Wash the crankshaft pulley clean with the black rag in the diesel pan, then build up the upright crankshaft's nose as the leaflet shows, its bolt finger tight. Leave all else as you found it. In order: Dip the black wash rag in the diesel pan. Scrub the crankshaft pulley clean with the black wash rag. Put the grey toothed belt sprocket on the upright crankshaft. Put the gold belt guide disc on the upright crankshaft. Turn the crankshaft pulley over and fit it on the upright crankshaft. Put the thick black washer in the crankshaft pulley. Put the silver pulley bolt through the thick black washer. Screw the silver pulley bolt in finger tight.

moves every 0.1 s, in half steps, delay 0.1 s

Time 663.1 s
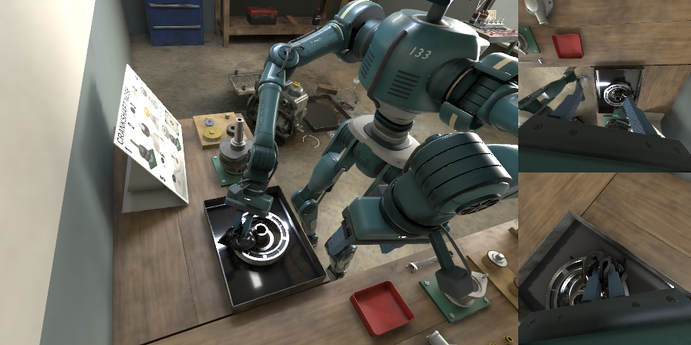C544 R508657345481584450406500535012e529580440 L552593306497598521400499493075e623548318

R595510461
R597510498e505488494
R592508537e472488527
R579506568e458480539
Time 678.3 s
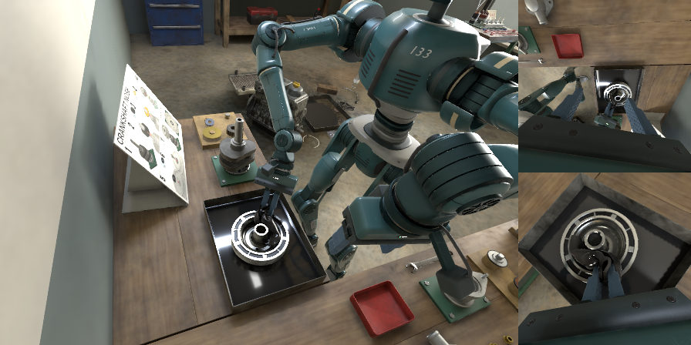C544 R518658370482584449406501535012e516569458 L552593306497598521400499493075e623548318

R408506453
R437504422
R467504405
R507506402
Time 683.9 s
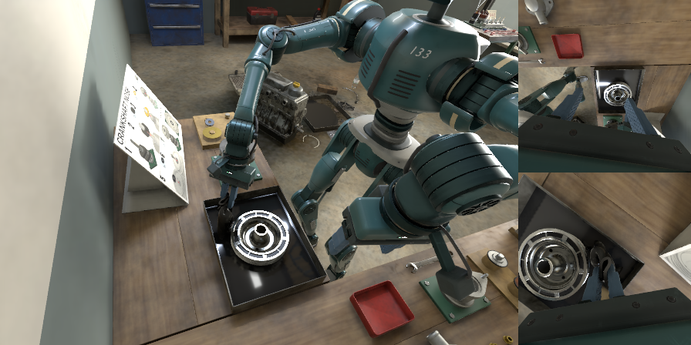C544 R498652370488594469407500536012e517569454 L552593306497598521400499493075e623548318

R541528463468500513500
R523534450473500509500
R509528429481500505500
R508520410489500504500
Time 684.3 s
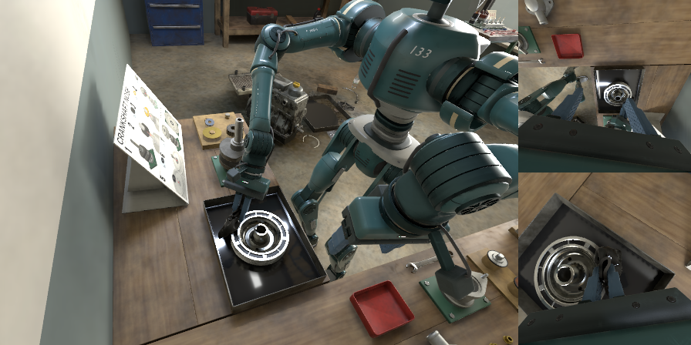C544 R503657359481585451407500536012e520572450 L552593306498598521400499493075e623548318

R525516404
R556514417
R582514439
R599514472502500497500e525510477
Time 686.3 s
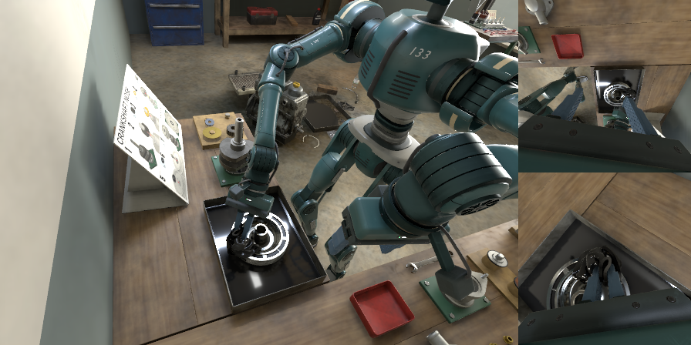C544 R509657344481584450406500535012e530580439 L552593306497598521400499493075e623548318

R597504465
R603504503e500482493
R599506535e478484519
R576504568e456488545
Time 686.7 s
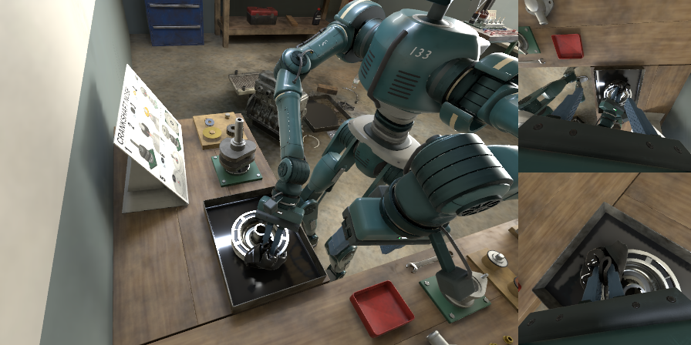C544 R530657343481584449406500535012e531577437 L552593306497598521400499493075e623548318

R547506591e447486560
R506506605e442482569
R470508605e445478576
R435508586
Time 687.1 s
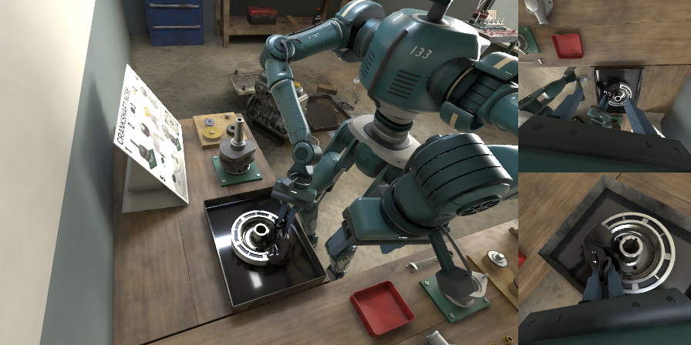C544 R533657363481584449406500535012e520573451 L552593306498598521400499493075e623548318

R413506562
R401506525
R396506491
R407506454e518508463
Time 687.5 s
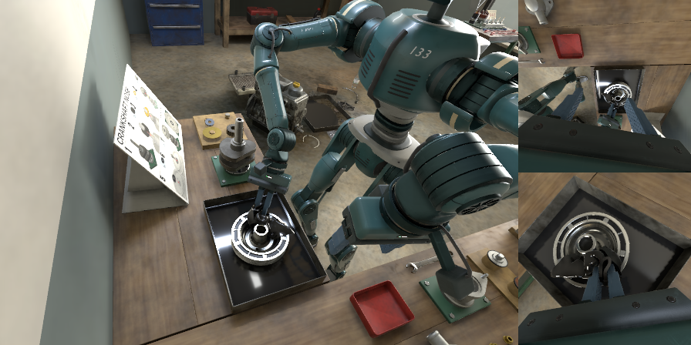C544 R514657368482584449406501535012e515571459 L552593306497598521400499493075e623548318

R428506426e536526437
R464508405
R502508398
R542506409
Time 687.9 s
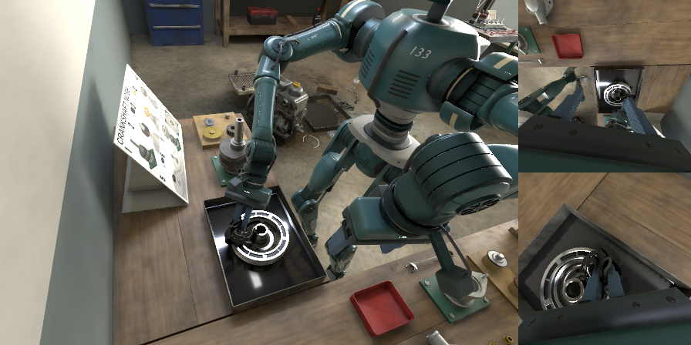C544 R506657350481584450406500535012e526579444 L552593306497598521400499493075e623548318

R572504429
R592506462
R600508493e508490489
R593510533e478488519
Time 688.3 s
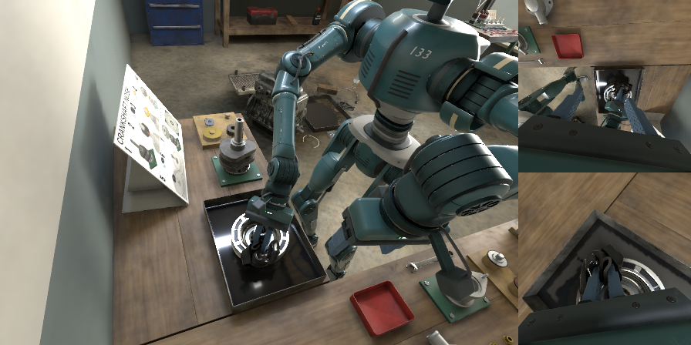C544 R523657340481584449406500535012e533579435 L552593306497598521400499493075e623548318

R579510565e459488537
R548508592e445484559
R519506605e442482569
R475508602e446482574
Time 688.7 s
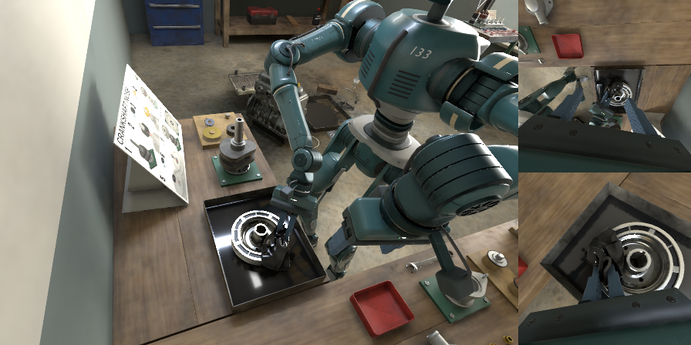C544 R534658357481584449406500535012e523575447 L552593306497598521400499493075e623548318

R442508589e453486575
R414510563e466488562
R399510531e482488534
R395510496
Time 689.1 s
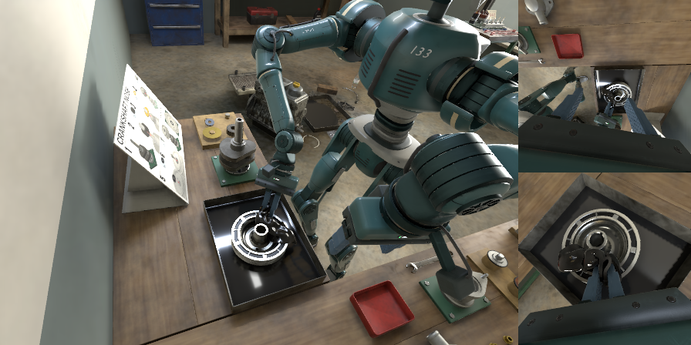C544 R519658369482584448406501535012e515572459 L552593306497598521400499493075e623548318

R402508463
R429508431
R461508410
R501508403
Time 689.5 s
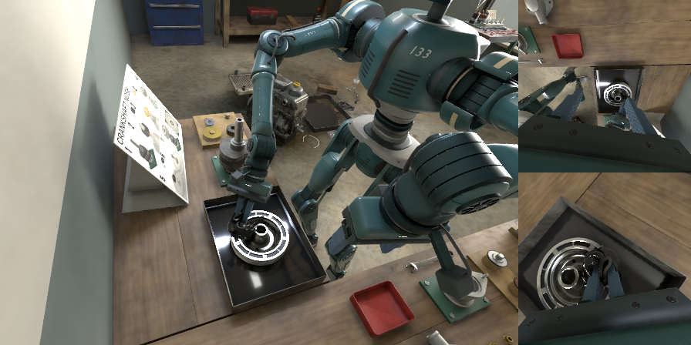C544 R504658356481584449406501535012e521577449 L552593306497598521400499493075e623548318

R536510409
R568508431
R590508458
R602510495e507486488
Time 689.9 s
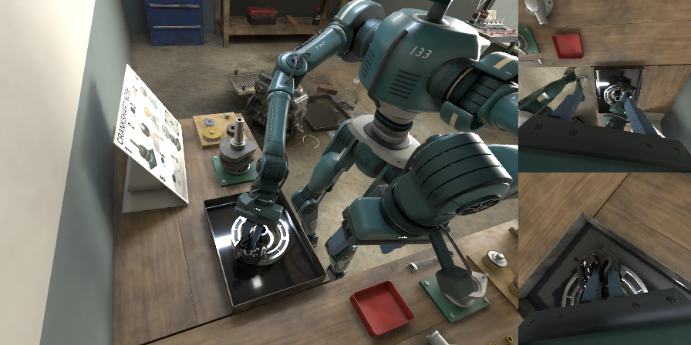C544 R516658340481584449407500536012e533581436 L552593306497598521400499493075e623548318

R601508529e483476509
R583506563
R555506587
R517506601
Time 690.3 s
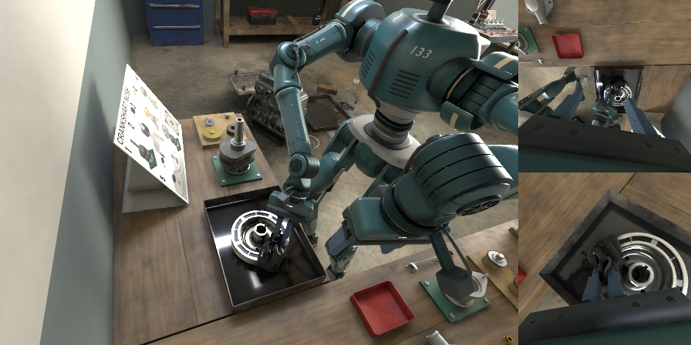C544 R534658351481584449406500535012e527574441 L552593306497598521400499493075e623548318

R488506599
R483506565
R491506528
hold
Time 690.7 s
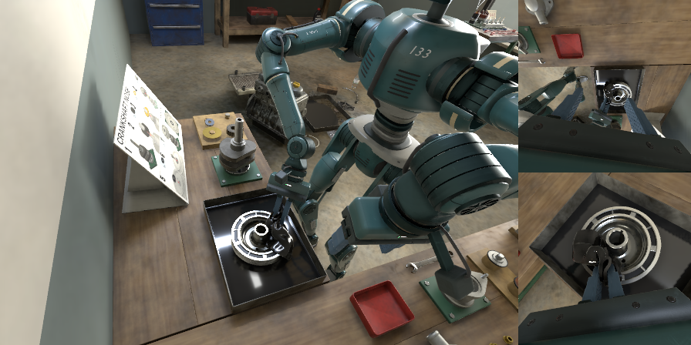C544 R532658364481584449406501535012e519571451 L552593306497598521400499493075e623548318

hold
R463506529e486488522
R425506549e475480543
R399506534e477492543
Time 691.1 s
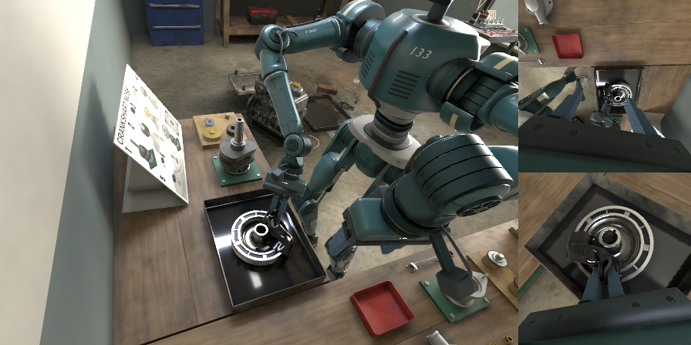C544 R525658369481584449406501535012e517569456 L552593306497598521400499493075e623549318

R393508502e490516523
R407508464
R424506435
R458506410
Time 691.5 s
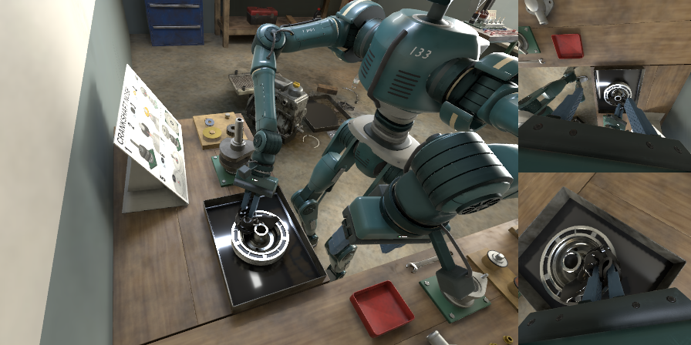C544 R506658362482584449406501535012e518573454 L552593306497598521400499493075e623548318

R491506400
R536506407
R570506425
R592504455
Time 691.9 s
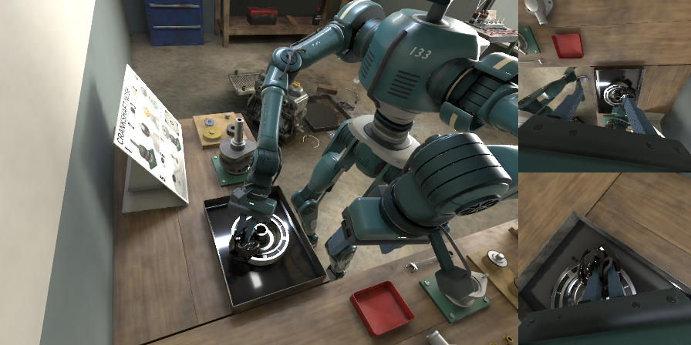C544 R512658343481584449406500535012e531581438 L552593306498598521400499493075e623548318

R600504488e513486482
R595504527e483476512
R580506561e465468529
R553506586e455466543
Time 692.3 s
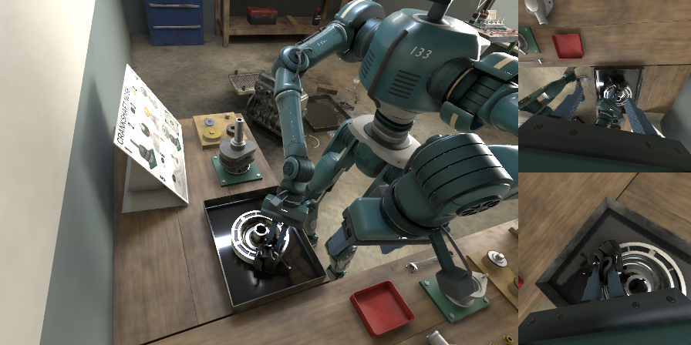C544 R531658346481584449406500535012e529575439 L552593306498598521400499493075e623548318

R523506598e450472555
R484506601e447478570
R451506594e450478575
R420506565
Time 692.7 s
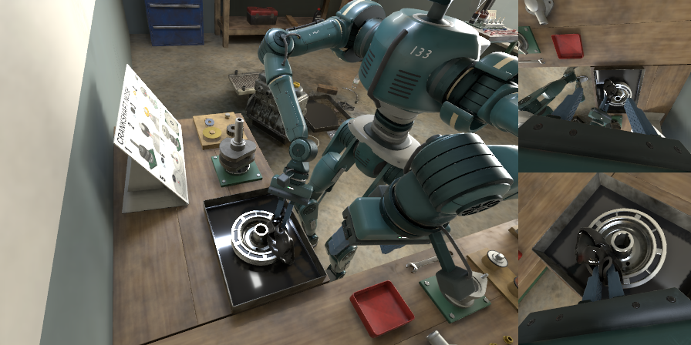C544 R530658366481584449406501535012e519570452 L552593306497598521400499493075e623548318

R402506536
R394504500e490512520
R399496478e500518500
R419470484508502499500
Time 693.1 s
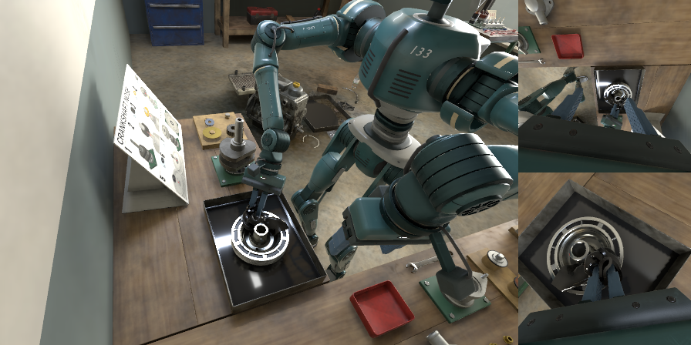C544 R510658367482584450406501535012e516570457 L552593306498598521400499493075e623548318

R439444501515502497500
R442454524526500492500
R441490541531500489500
R451528538527500488500
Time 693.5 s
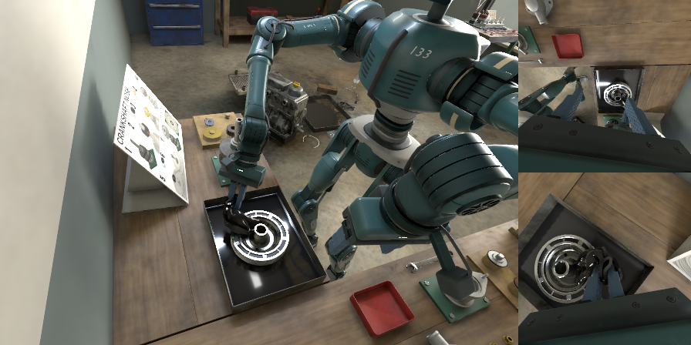C544 R497650371486592464407500536012e516568457 L552593306497598521400499493075e623548318

R465554526522500491500
R480570513
R495574504
R500562500
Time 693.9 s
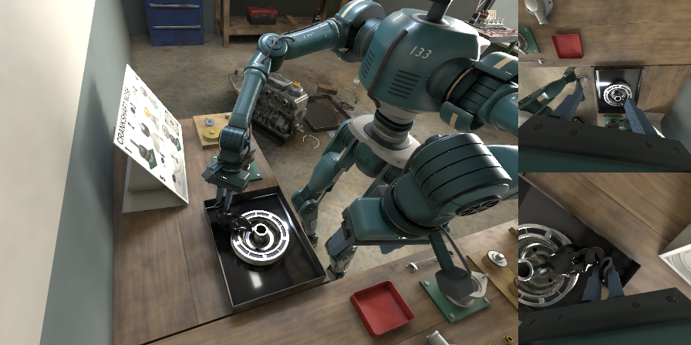C544 R492664375490596474407500536012e520579453 L552593306498598521400499493075e623548318

R500546500
R500524500
R499514502
hold
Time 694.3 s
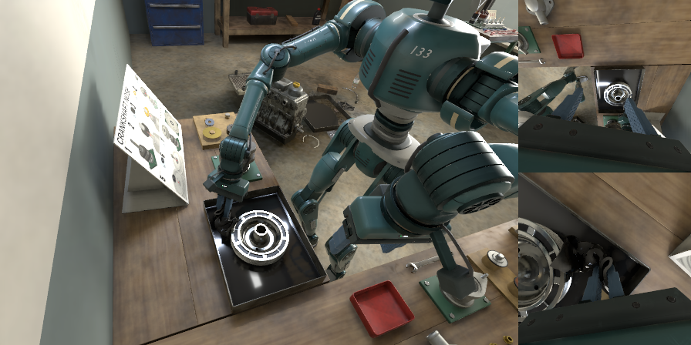C544 R492668375490596473407500536012e521583452 L552592307497598521400499493075e623548318

hold
hold
R500512500501500498540
hold
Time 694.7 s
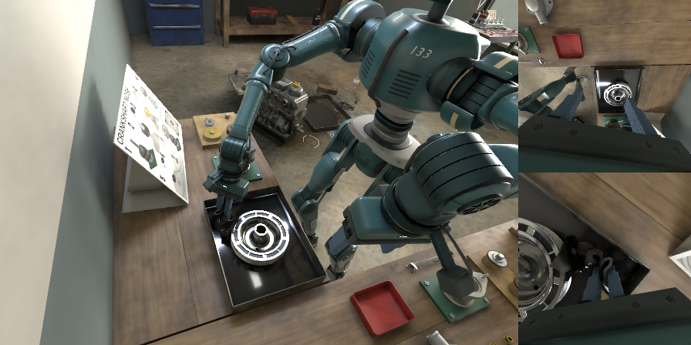C544 R492669375490596473407500535021e521583452 L552593306497598521400499493075e623548318

R500510500
hold
hold
hold
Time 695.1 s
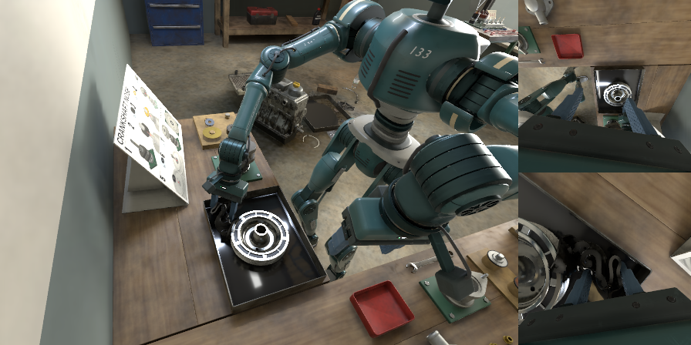C544 R492670375490596473407501536052e522584451 L552593306497598521400499493075e623548318

R500494500
R498480499
R497458500
R497434500
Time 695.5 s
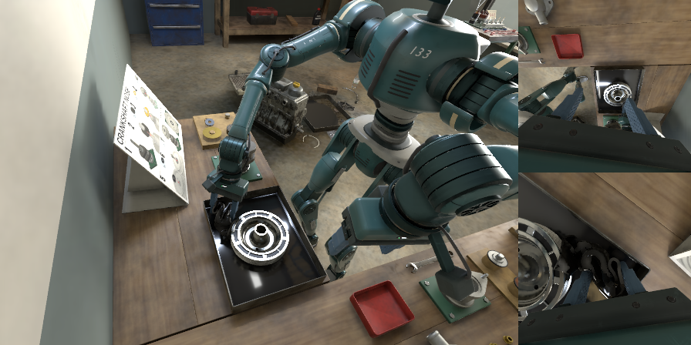C544 R492665375490596473407501536052e520580452 L552593306498598521400499493075e623548318

R498414503
R498402503503500500500
R498398503504500498516
R496396505507500498500
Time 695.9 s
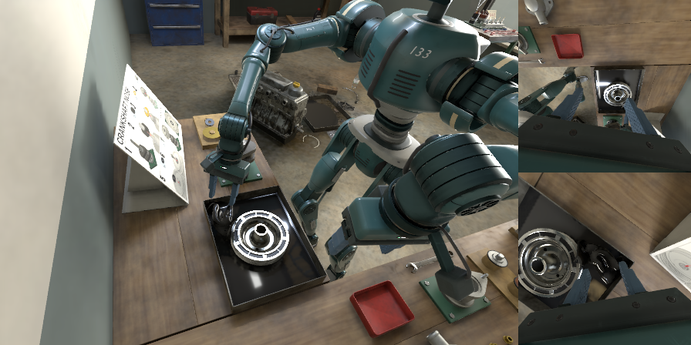C544 R492645375490596475407500536054e516567456 L552593306498598521400499493075e623548318

R493398510511500496500
R494402515515500494500
R494400515516498492500
R492398517518500493500
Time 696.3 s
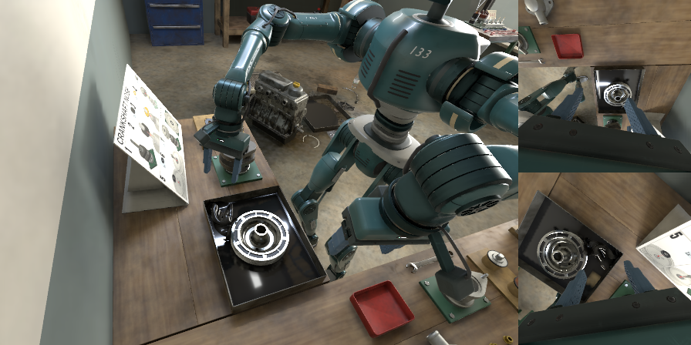C544 R490623378494599484406500535068e517556456 L552593306498598521400499493075e623548318

R492400517519500492500
R491404516519500492500
R492418514515500494500
R494442511511500496500
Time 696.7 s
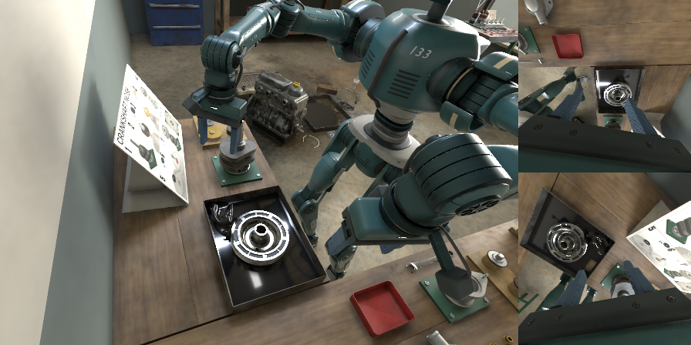C544 R488603381499600496406501535068e522549450 L552593306498598521400499493075e623548318

R495466506507500498500
R498486503
hold
hold
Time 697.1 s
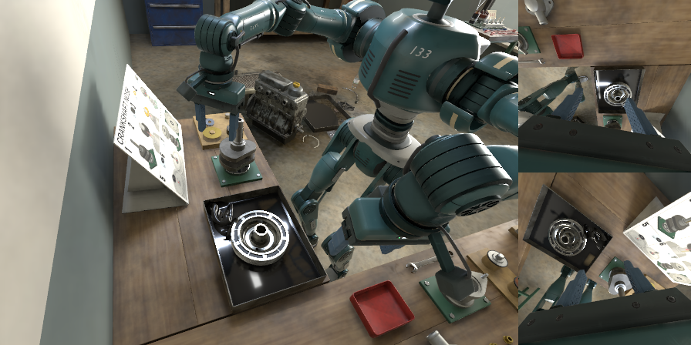C544 R488598382501600499406501535068e524548447 L552593306498598521400499493075e623548318

hold
B499500496
B494502483
B488505465
B483508451
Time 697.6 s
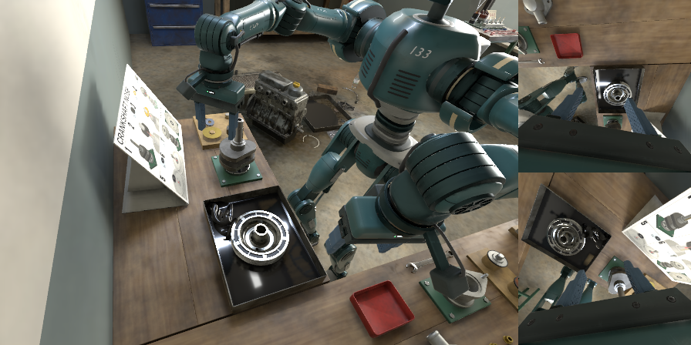C544 R487599387501600499408501538068e526548453 L548593309498598521400499496075e619548319

B482508447
B484507454
B490504471
hold
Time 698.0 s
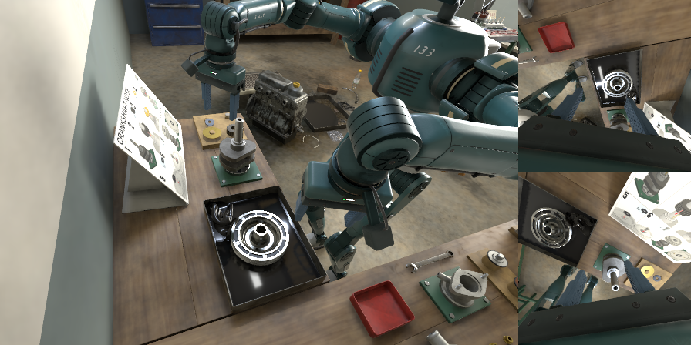C544 R488598408500600499414501551068e535548466 L537593322501598521401499511075e609548321

hold
hold
hold
hold
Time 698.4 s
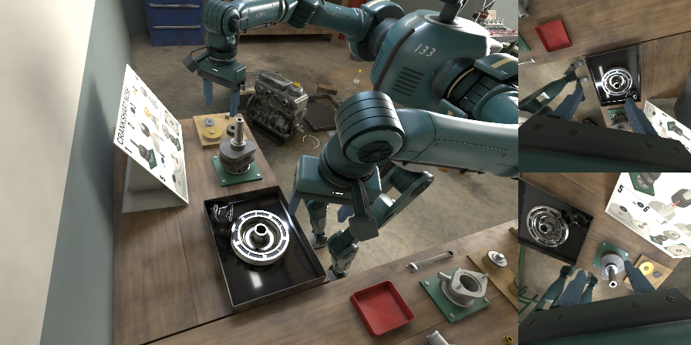C544 R488599408500600499414501552068e535548466 L537593322501598521401499511075e609548321

hold
hold
E495500
E478500
E456500
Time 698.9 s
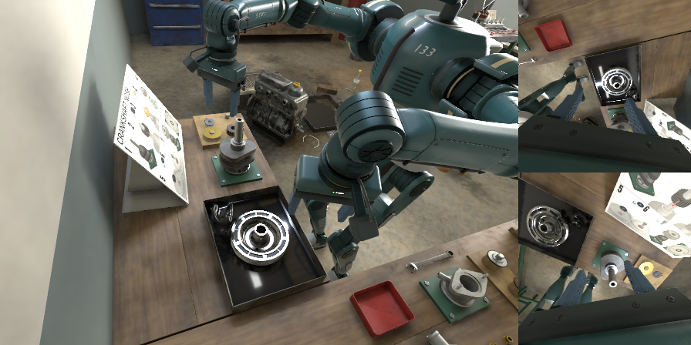C544 R488598409500600499414501552068e535548466 L537593322501598521401499511075e609548321

E446500
E457500
hold
hold
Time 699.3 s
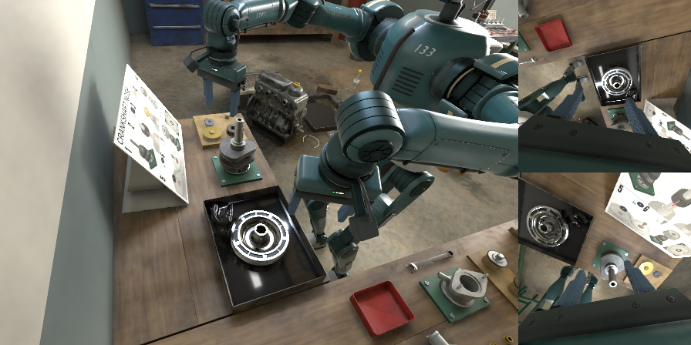C544 R488599409500600499414501552068e535548466 L537593322501598521401499511075e609548321

hold
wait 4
R500500498
R502502492496502499500
R504504483490504498500
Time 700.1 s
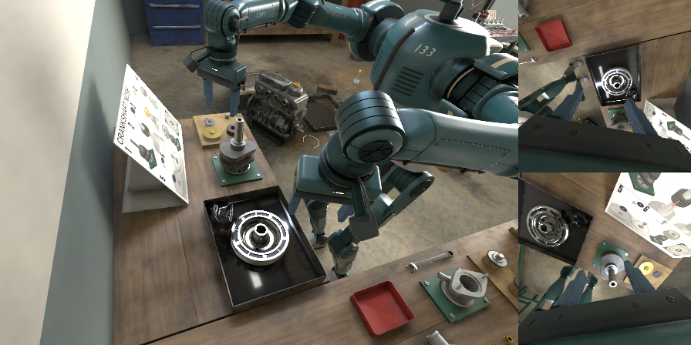C544 R488598408500600499414501552068e535548466 L537593322501598521401499511075e609548321

R507504473484506496500
R511504464481508495500
R515502454475510494500e496496509
R518500443469512492500e495496511
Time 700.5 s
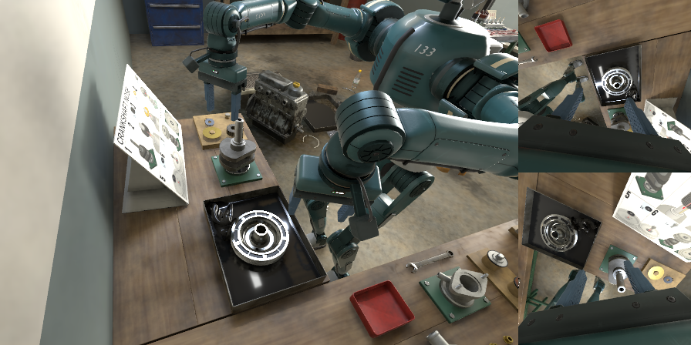C544 R490599402503599486417510555068e534549468 L537593322501598521401499511075e609548321

R520494437466516489500e495500513
R526490430461522484500e492502517
R529482425458526479500e492502517
R530472421455528474500e493506519
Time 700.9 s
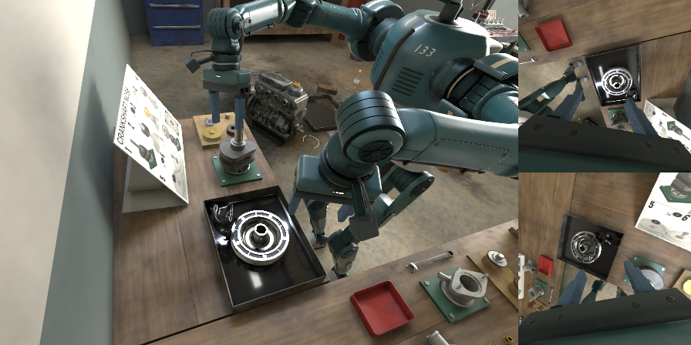C544 R495598388509591460428533560068e533549470 L537593322501598521401499511075e609548321

R528460420452534470500e492504523
R527452424449538463500e490504524
R522440429449542456500e490504524
R513434437450544451500e492506525
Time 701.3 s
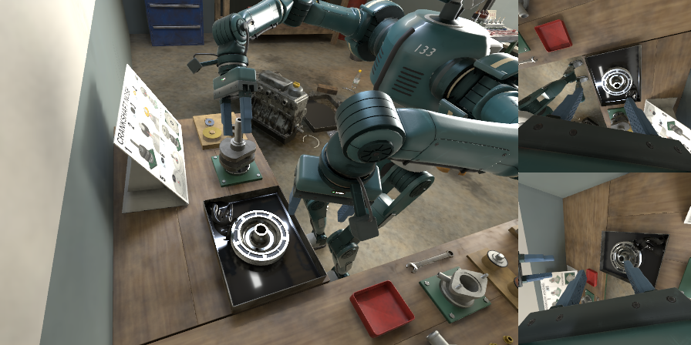C544 R501589371514569429456569558068e531549475 L537593322501598521401499511075e609548321

R503426447450548442500e491506527
R491428461452550435500e491510529
R480430474454554429500e491506529
R468440488457556425500
